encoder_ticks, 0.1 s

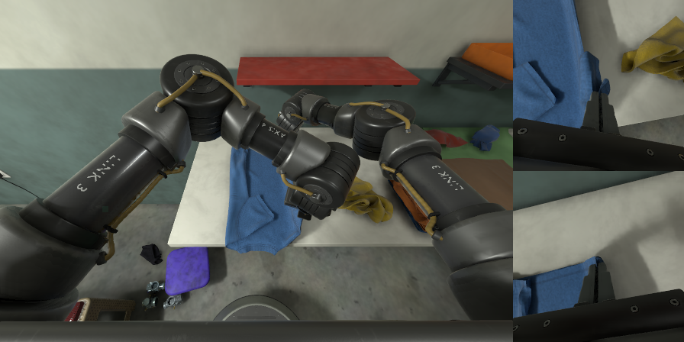R joints 87 5 -106 49 -53 -13 -48, 774 -111 859, 53 2 -85, 4 -100 -1, 2. L joints 102 -22 -104 102 -76 -19 15, 418 -146 906, 43 -16 -89, -33 -94 1, 2. Torso joints 697. Base. Head 0 49. Camera 129 -1 1391, 66 0 -75, 0 -100 0
3041,2104,847,2601,1449,1896,1502,2,3209,1794,860,3205,1188,1830,2222,2,697,0,0,2048,2047,2602

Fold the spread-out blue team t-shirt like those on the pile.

3046,2081,852,2581,1434,1897,1514,1,3260,1786,846,3221,1186,1897,2346,1,698,0,0,2048,2047,2601
